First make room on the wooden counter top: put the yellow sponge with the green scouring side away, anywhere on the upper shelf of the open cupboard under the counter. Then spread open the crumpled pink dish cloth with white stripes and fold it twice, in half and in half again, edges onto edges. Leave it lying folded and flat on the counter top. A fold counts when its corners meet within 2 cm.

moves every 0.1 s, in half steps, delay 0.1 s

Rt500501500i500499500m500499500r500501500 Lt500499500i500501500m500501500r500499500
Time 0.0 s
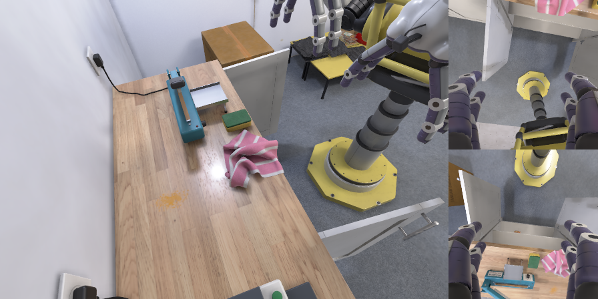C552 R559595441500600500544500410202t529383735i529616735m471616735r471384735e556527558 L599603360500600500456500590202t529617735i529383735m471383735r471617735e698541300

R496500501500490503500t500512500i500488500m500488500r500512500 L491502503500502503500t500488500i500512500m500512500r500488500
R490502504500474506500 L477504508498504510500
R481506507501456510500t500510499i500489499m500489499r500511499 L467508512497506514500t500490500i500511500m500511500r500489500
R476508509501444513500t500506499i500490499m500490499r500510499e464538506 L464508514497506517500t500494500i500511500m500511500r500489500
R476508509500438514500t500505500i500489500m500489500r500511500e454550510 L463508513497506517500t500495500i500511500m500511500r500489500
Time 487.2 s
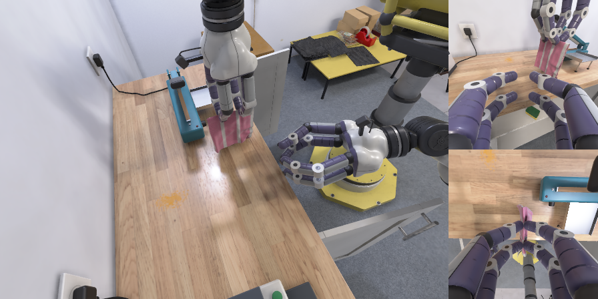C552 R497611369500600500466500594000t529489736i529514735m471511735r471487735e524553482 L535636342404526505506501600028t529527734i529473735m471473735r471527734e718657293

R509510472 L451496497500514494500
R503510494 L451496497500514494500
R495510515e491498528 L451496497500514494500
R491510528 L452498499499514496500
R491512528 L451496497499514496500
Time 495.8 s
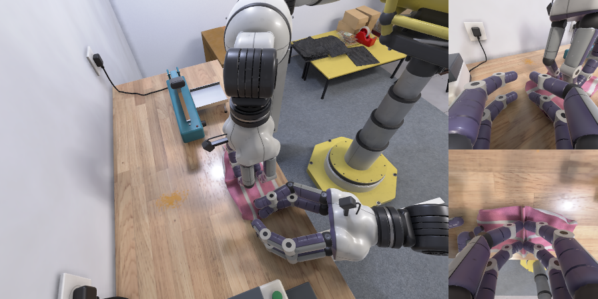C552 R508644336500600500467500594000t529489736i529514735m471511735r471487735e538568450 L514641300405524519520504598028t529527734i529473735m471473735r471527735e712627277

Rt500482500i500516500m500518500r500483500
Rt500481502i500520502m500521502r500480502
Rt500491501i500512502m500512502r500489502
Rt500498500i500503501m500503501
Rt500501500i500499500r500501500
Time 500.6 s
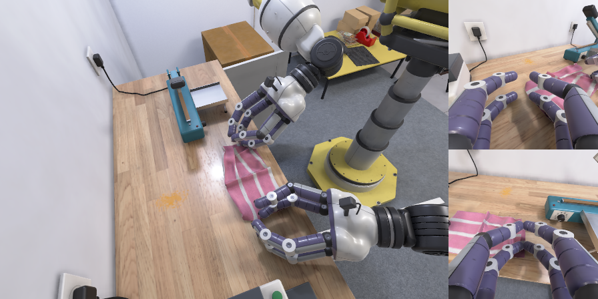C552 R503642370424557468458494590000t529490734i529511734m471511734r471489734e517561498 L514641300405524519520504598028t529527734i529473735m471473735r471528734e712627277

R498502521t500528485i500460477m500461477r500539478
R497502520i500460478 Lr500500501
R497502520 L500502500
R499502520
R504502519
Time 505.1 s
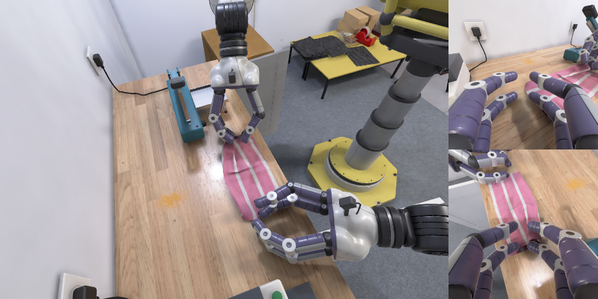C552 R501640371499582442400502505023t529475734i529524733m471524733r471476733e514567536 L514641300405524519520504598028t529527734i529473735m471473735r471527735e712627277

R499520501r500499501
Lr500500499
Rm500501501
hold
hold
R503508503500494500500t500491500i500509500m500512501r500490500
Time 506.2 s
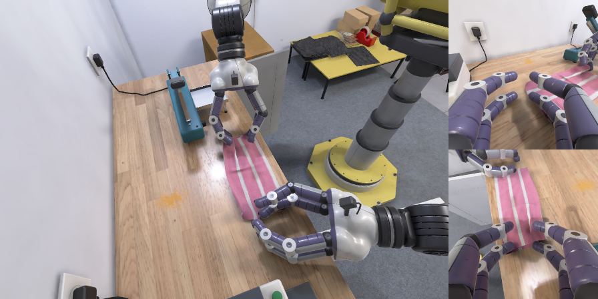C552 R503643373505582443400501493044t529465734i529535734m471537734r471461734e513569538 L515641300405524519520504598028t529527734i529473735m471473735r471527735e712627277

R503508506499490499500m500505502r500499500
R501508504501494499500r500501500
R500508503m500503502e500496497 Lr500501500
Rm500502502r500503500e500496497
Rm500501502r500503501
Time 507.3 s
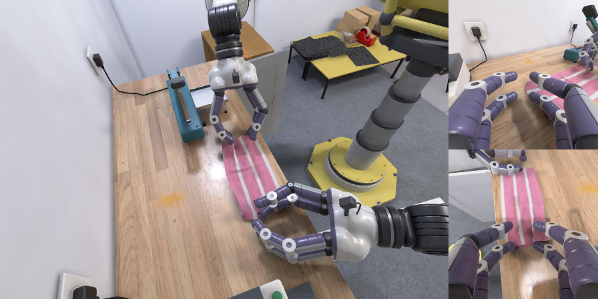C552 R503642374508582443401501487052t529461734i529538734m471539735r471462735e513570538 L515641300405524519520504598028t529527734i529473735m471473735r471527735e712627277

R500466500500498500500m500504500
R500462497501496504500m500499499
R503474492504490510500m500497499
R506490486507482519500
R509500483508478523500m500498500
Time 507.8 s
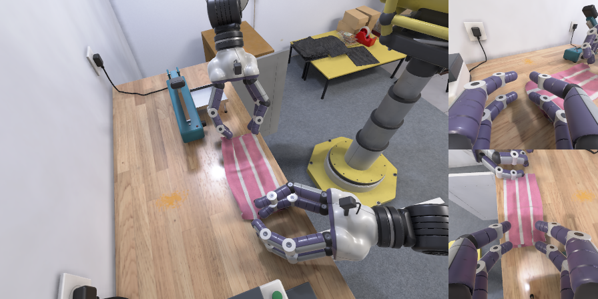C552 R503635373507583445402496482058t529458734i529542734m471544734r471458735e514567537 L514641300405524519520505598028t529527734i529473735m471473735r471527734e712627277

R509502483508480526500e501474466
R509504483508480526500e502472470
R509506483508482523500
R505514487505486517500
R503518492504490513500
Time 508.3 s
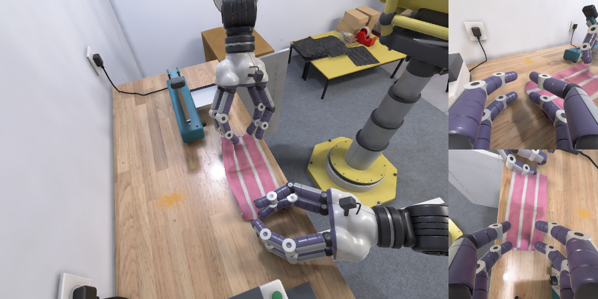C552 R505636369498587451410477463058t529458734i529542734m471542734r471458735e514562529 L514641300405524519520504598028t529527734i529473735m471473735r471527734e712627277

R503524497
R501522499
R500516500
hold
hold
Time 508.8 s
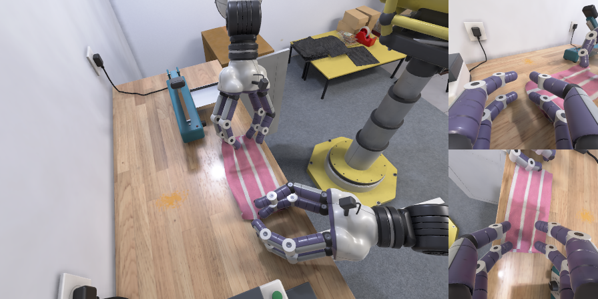C552 R506641369496587452412474460058t529458734i529542734m471542735r471459734e514563527 L514641300405524519520504598028t529527734i529473735m471473735r471527734e712627277

R493504498503502494500t500490500i500510500m500510500r500488500
R487506498505506487500t500484500i500516500m500516500r500479500
R485508495506508483500r500477500
R486510497506508483500r500480500
R487512498506508486500r500485501
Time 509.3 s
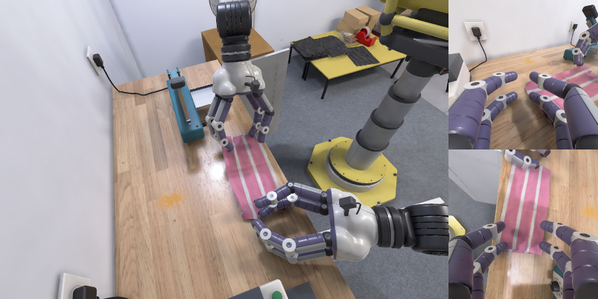C552 R503641368502589455409484463088t529443734i529556734m471556735r471443733e514563524 L515641300405524519520505598028t529527734i529473735m471473735r471527735e712627277

R487510498505506487500
R490510498505506490500
R487510498502506493500r500496501
R489508500502506493500r500499501
R489508500502504493500r500501501
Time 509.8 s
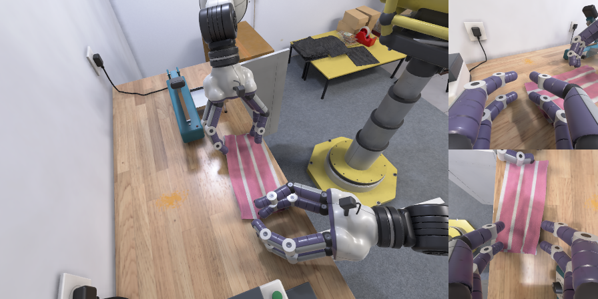C552 R501643368510591459406496467090t529442734i529557734m471558734r471433734e514565519 L515641300405524519520504598028t529527734i529473735m471473735r471527735e712627277

R493508498502504496500r500504501 Lr500500501
R493506498r500507500
R496504498500502500500r500508500
Rr500509500
Rr500507500
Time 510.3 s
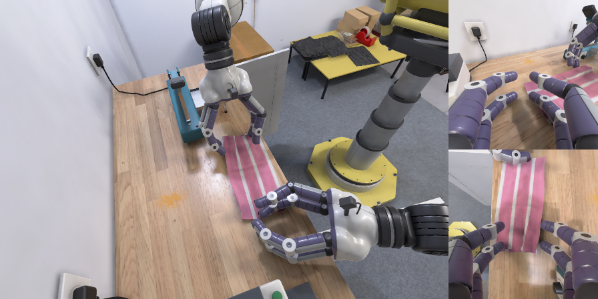C552 R499643368513591460405501470090t529442734i529557734m471557734r471438735e514567517 L515641300405524519520504598028t529527734i529473735m471473735r471527735e712627277

Rr500506500
Rr500505500 Lr500500499
hold
hold
R497492500r500503500
R497480500
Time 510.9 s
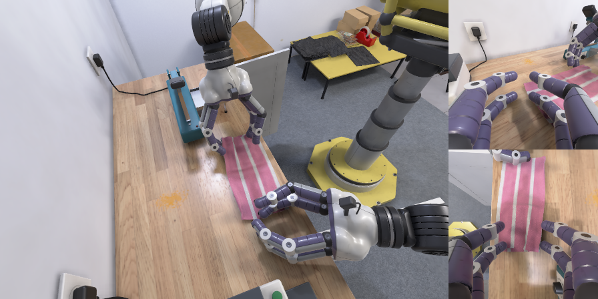C552 R499643368513591460405500470090t529442734i529557734m471558734r471443735e514566517 L514641300405524519520504598028t529527734i529473735m471473735r471527734e712627277

R496468498r500501500e503480503
R497466500r500498500
R497470500
R497476500
R499486499r500498500
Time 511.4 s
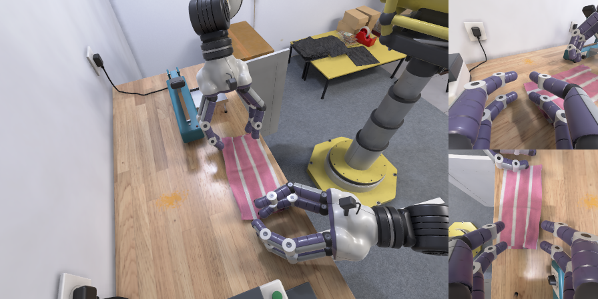C552 R498636368512591460405500470090t529442734i529557734m471558734r471444735e514563517 L514641300405524519520504598028t529527734i529473735m471473735r471527734e712627277

hold
hold
R500500500 Lr500500501
Rt500506500i500494500m500494500r500506500
R503500500t500512500i500488500m500488500r500512500
R506502500t500512500i500488500m500488500r500512500
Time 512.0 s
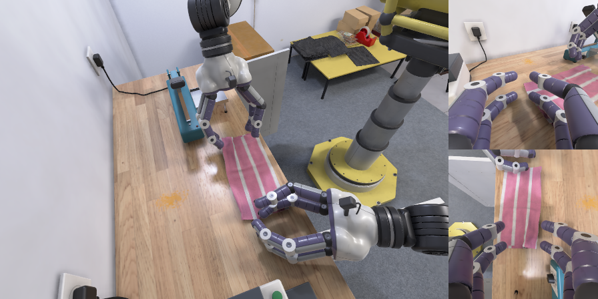C552 R498634368513591460405500470087t529444734i529556734m471557734r471443735e514562516 L514641300405524519520504598028t529527734i529473735m471473735r471527735e712627277

R507502502499500501500t500512500i500488500m500488500r500513500
R506500503t500512500i500488500m500488500r500513500
R507500504t500512500i500488500m500488500r500513500
R508500503500498500500t500512500i500488500m500488500r500513500
R508502500t500511500i500488500m500488500r500512500 Lr500501499
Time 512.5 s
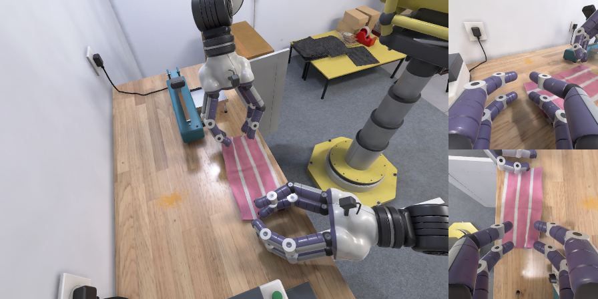C552 R500634368512590459405499470047t529465734i529537735m471537735r471464735e514562518 L514641300405524519520504598028t529527734i529473735m471473735r471527735e712627277

R507500502t500503499i500495499m500495499r500506498
R507502502t500512496i500482494m500482494r500518493
R507500502t500503499i500495498m500495498r500505498
R507500502t500510497i500486496m500486496r500514496
R507500502501498501500t500495502i500507503m500507503r500493503 Lr500500501
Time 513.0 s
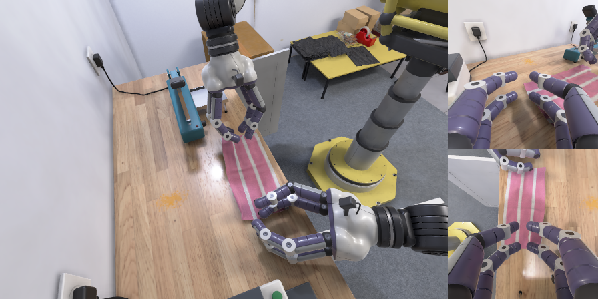C552 R502635369512590459405499469013t529480732i529518731m471519731r471483731e514562519 L514641300405524519520504598028t529527734i529473735m471473735r471527734e712627277

R507502502t500503500i500496500m500496500r500504500
R507502502499500501500t500494503i500508504m500508504r500490504
R507502502t500497502
R508500503i500506502r500493502
R507500502
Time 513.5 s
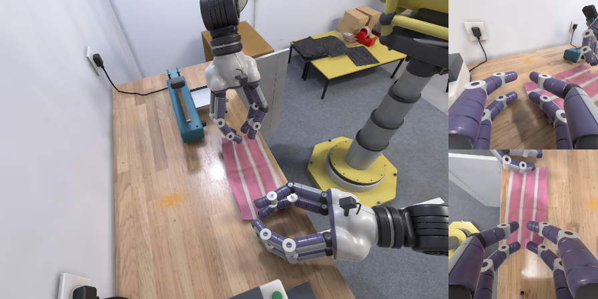C552 R504635369511590459405497469020t529477734i529522734m471522734r471478734e514562520 L514641300405524519520504598028t529527734i529473735m471473735r471527735e712627277

R507500502500498500500
R506500503
R507500502
R507500502
R507502502
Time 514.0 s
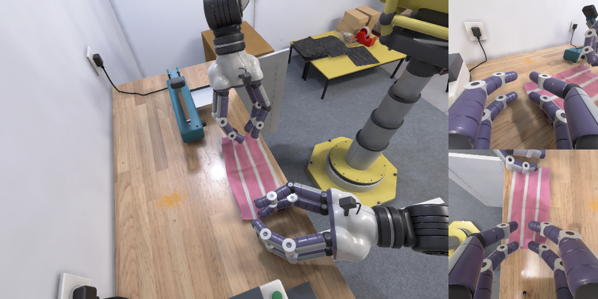C552 R506635370511590459405497468023t529476735i529524735m471524735r471476734e514562521 L515641300405524519520504598028t529527734i529473735m471473735r471527735e712627277

R507502502501500501500
R507502502
R504512502
R501524501
R500530500
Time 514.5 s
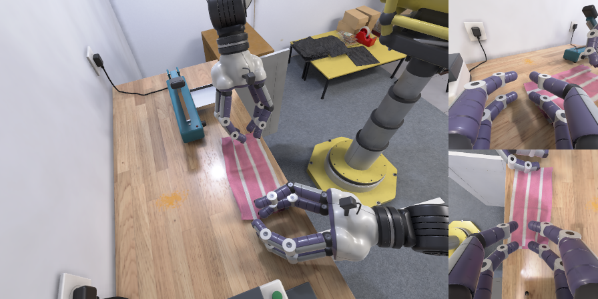C552 R508636370510591459405496468023t529476735i529524735m471524735r471476734e514562522 L515641300405524519520504598028t529527734i529473735m471473735r471527735e712627277

R500530500e499510501
R500528500e499508501
R500526500e499508501 Lr500501499
R500514500e500504503
Re500504503
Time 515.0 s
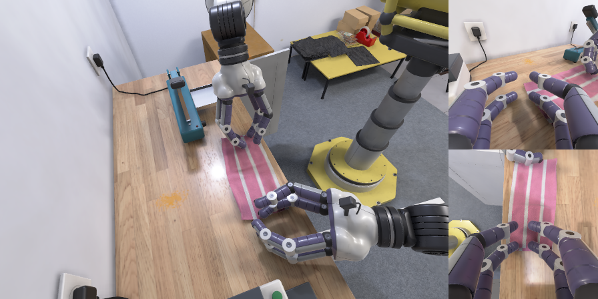C552 R508643370511591459405497468023t529476735i529524735m471524735r471476734e513564521 L514641300405524519520505598028t529527734i529473735m471473735r471527735e712627277

Rr500499501
Lr500500501
R499504499t500494500i500506500m500506500r500493501
R496506498t500482500i500518500m500518500r500478501
R493506498t500472500i500528500m500529500r500462500
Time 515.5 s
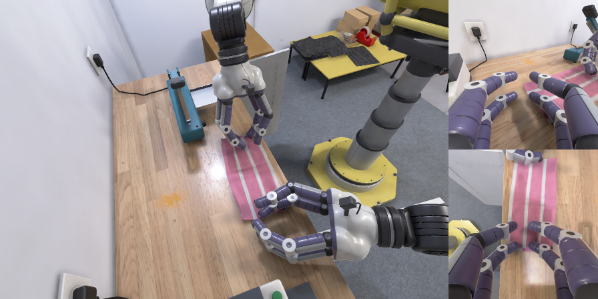C552 R508643370511591459405497468030t529472735i529527735m471527735r471475734e513565521 L515641300405524519520505598028t529527734i529473735m471473735r471527734e712627277

R494504500t500469500i500532500m500538499r500450499
R494506500m500527499r500455498
R494506497m500511499r500467497
R494506497r500481498
R493502498497502500500m500498501r500507502
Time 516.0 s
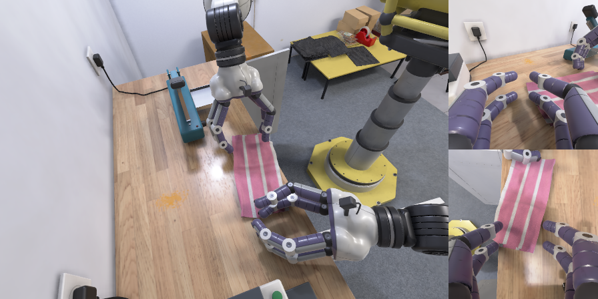C552 R506644370511591460405497468099t529438735i529562735m471565734r471417731e513565521 L514641300405524519520504598028t529527734i529473735m471473735r471528735e712627277

R493500498m500498501r500519504
R493500498r500520503
R493502498r500515501
R490504498r500515500
R489502497r500518500
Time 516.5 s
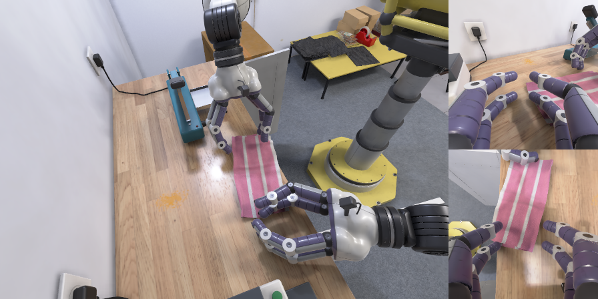C552 R505644369511590459405498469100t529437735i529562735m471562735r471425734e513566521 L515641300405524519520504598028t529527734i529473735m471473735r471528735e712627277

R486502497500502500500m500501500r500521500
R486504497r500524500
R486504497r500527499
R485504495m500503500r500530498
R482504495m500504500r500533497
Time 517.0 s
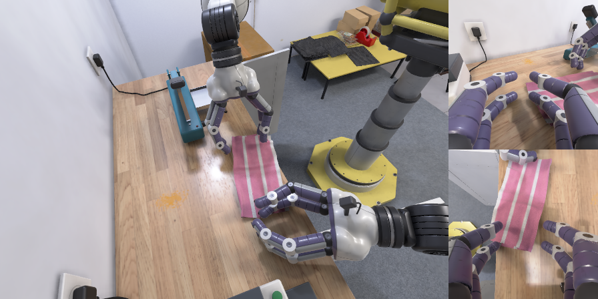C552 R504644369512591459405499469100t529437735i529562735m471560734r471422735e513566520 L515641300405524519520505598028t529527734i529473735m471473735r471527735e712627277

R480502497r500537497
R479502495499502501500m500505501r500540496
R476502495m500506501r500543495
R475502494r500546494
R472502493m500507502r500550493
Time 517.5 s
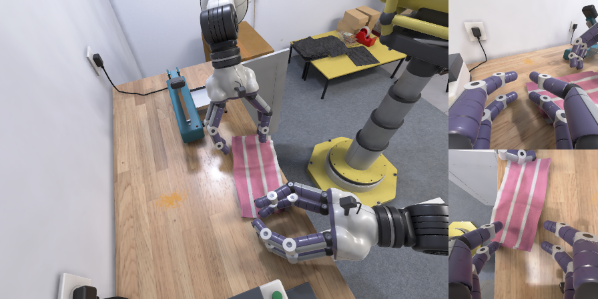C552 R504644369512591460405499470100t529437735i529562735m471560734r471420735e513566519 L515641300405524519520505598028t529527734i529473735m471473735r471527735e712627277

R472502493499502501500m500508502r500553492 Lr500499500
R471502492m500509502r500557490
R468502492m500510502r500560489e501496499
R465502492497502500500m500511502r500562489
R465502492m500513502r500565488
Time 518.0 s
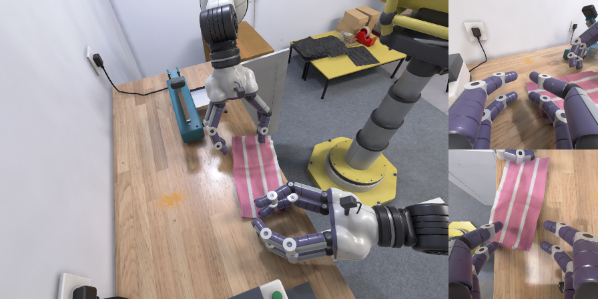C552 R503644369511591460404499470100t529437735i529562735m471558734r471418735e514565518 L515641300405524519520505598028t529527734i529473735m471473735r471527735e712627277

R464502490m500514502r500568488
Rm500515502r500569488
Rm500516502r500570487 Lr500501500
Rm500517502
Rm500517502
Rm500517502
Rm500517502
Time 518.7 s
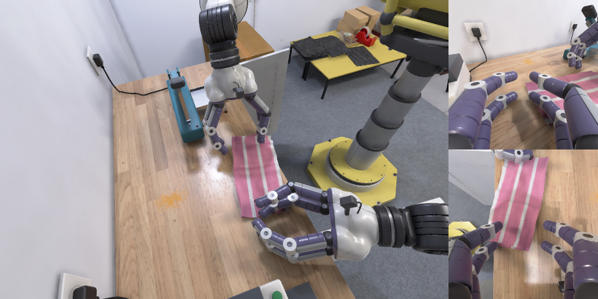C552 R502644369511591461404499471100t529437735i529562735m471561734r471416735e514565518 L515641300405524519520505598028t529527734i529473735m471473735r471527735e712627277

Rm500517501
Rm500517501
Rt500504500i500496500m500506501r500534499
R476496495t500505500i500495500m500498501r500508500
R490488498i500496500m500496500r500501499
R504476502m500495500r500499500
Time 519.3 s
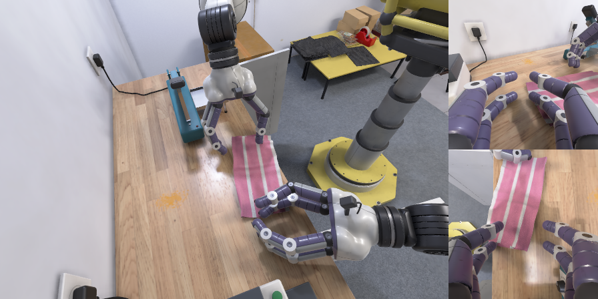C552 R501644369511591460404499471094t529440735i529560735m471564735r471411735e514565518 L515641300405524519520505598028t529527734i529473735m471473735r471528735e712627277

R514466503m500495500r500498500
R514468503t500502500i500497500m500498500r500503500
R508468503t500511498i500485498m500487498r500519500
R506468503t500500499i500500499m500498500r500506500
R507470502t500496500i500504500r500511499
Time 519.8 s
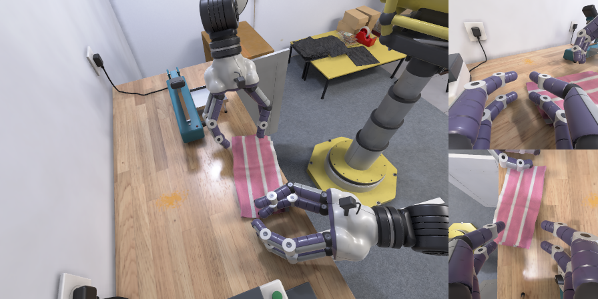C552 R503636369511591459404498471082t529446734i529554734m471557734r471419735e514562520 L514641300405524519520505598028t529527734i529473735m471473735r471527735e712627277

R506480500t500494501r500511500
Rm500502500r500511500
R500498500r500512500
Rt500505499i500493499m500493499r500506499
R500500500t500499500i500501500m500501500r500502500
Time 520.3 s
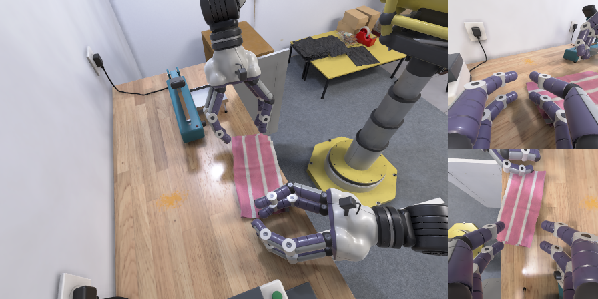C552 R504631370511591459404499471089t529442735i529557734m471557735r471435735e514560520 L514641300405524519520505598028t529527734i529473735m471473735r471527735e712627277

R513506499502506493500t500499500m500502500r500504500
R530510497503514486500
R541514497503518483500e500498497
R544516497505518482500
R535518500502514484500
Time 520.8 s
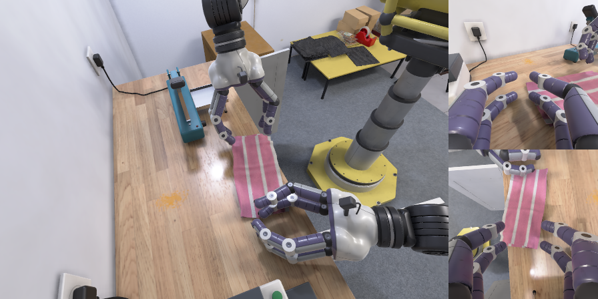C552 R510633369515590460402507479090t529443734i529558734m471558734r471441734e514561520 L514641300405524519520505598028t529527734i529473735m471473735r471527734e712627277

R521524499502508490500
R508524500500502494500
R503522500500500497500
R500524500
R499522501
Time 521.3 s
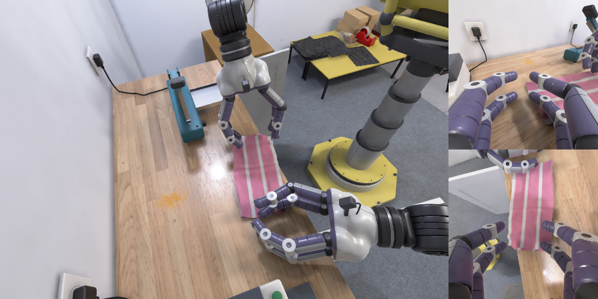C552 R515638369519590460402515487090t529443734i529558734m471558734r471442734e514563520 L514641300405524519520504598028t529527734i529473735m471473735r471527734e712627277

R487514498500496500500
R475504496500492500500
R468504495499490499500
R465504495499490499500
R466504493500490500500
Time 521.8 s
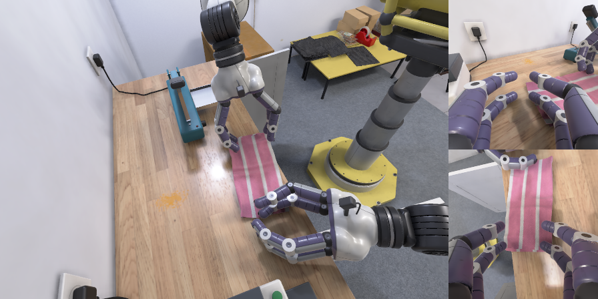C552 R511641369522589461403516482090t529443734i529558734m471556734r471442734e513566518 L514641300405524519520504598028t529527734i529473735m471473735r471527734e712627277

R465502492501490501500m500503501
R465504489501490501500m500504501
R466504490500492500500
R466504490500492500500e504500475
R469504491499492501500m500505501
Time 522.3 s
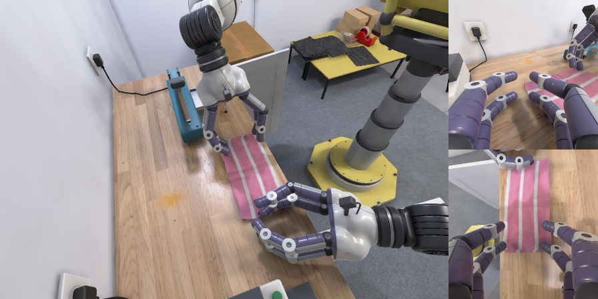C552 R502641367526589463405516473090t529443734i529558734m471556734r471442734e514569511 L514641300405524519520505598028t529527734i529473735m471473735r471527734e712627277

R479504492501494501500
R492504497501498501500
Rm500506501
R500504500
Rt500503500i500497500m500499500r500504500
